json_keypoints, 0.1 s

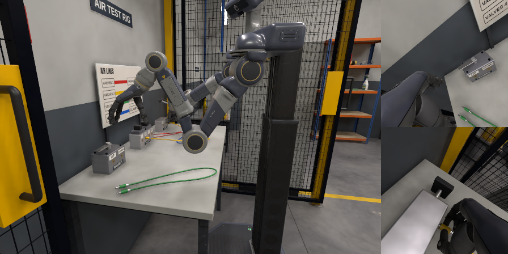R 520 -602 39, 18 24 -95, -7 -96 -26, 1, tips 17 36 105, 19 56 108, 6 46 62, -10 43 55, -22 42 51. L 498 236 263, 0 0 -100, -100 0 0, 96, tips 15 12 123, 21 -106 124, 4 -106 125, -13 -107 122, -28 -104 102. Base. Camera 209 941 430, 9 -96 -26, -100 -9 0
{"right": {"points": [498.2, -630.4, 153.5, 521.1, -591.7, 41.8, 519.6, -611.5, 36.5], "thumb": [17.1, 35.6, 105.3], "index": [18.6, 56.4, 107.6], "middle": [6.4, 45.7, 61.8], "ring": [-9.9, 43.0, 55.3], "little": [-21.8, 41.8, 50.6]}, "left": {"points": [497.7, 236.1, 382.9, 439.5, 236.1, 263.0, 555.5, 236.1, 262.8], "thumb": [15.0, 12.0, 123.1], "index": [21.1, -105.7, 124.2], "middle": [4.0, -106.2, 125.3], "ring": [-12.6, -106.9, 121.5], "little": [-28.2, -104.4, 102.2]}, "base": [0.0, 0.0, 0.000]}

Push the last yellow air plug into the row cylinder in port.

{"right": {"points": [501.5, -630.8, 153.9, 524.4, -592.4, 42.1, 523.0, -611.7, 37.0], "thumb": [20.5, 56.5, 92.4], "index": [23.6, 36.4, 92.5], "middle": [6.4, 45.6, 62.9], "ring": [-10.4, 43.7, 55.4], "little": [-22.2, 41.6, 51.0]}, "left": {"points": [498.4, 236.0, 382.5, 440.3, 235.9, 262.6, 556.3, 235.9, 262.5]}, "base": [0.1, 0.0, 0.000]}
